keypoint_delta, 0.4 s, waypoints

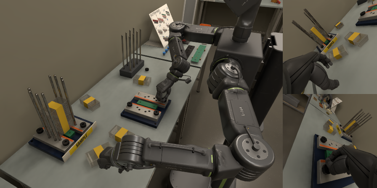R 120 637 780, 0 100 0, -88 0 -48, 0, tips 26 49 93, 19 49 104, 4 50 104, -8 36 47, -18 35 43. L -90 591 365, 0 100 0, 81 0 -59, 43, tips 13 -11 104, 20 -67 105, 5 -67 105, -8 -34 55, -18 -32 50. Base. Camera 691, 0 61 79, 100 -1 0

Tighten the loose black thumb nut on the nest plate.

R502499505501501500501501501t492504499i498482493m500485494r500499500l500499501 L502499502495499502502499496t500500500i500500500m500500500r500501499l500500500 B500500500
